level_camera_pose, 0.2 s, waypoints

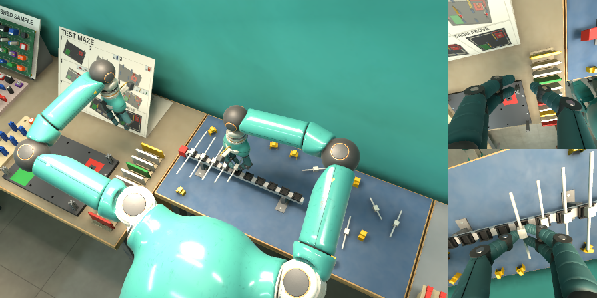R -19 1157 746, -1 100 0, -78 -1 63, 7, tips 0 -13 145, 12 12 147, -12 10 146. L -394 1092 880, -1 100 0, 73 1 -68, 24, tips 0 21 145, 12 -20 146, -12 -20 147. Base. Camera 1262, -4 82 57, 100 5 0
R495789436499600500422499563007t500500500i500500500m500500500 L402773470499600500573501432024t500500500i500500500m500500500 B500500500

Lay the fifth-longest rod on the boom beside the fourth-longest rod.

R495791437499600500422499563000t500508497i500491496m500495498 L402773470499600500573501432025t500499500
